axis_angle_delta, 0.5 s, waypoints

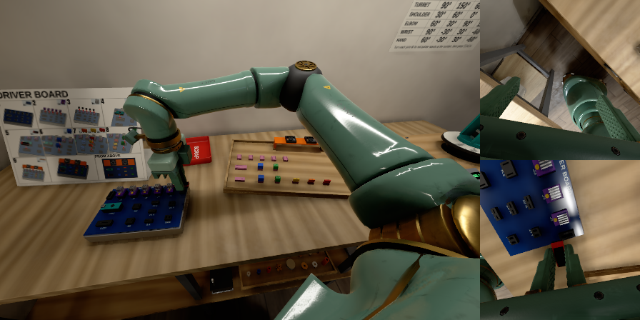R 511 -104 88, -1 -1 -100, 80 -60 0, 15. L 452 359 237, 0 0 -100, 0 -100 0, 110. Base. Head -38 40. Camera 182 -52 412, 61 -47 -64, -61 -79 0

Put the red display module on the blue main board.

right position: 2.4 13.7 0.1; rotation: 0.04 -0.11 0.99 3.5; gripper: 0.0
left position: 0.0 0.0 0.0; rotation: -0.94 -0.33 -0.03 0.1
base: 0.0 0.0 0.0
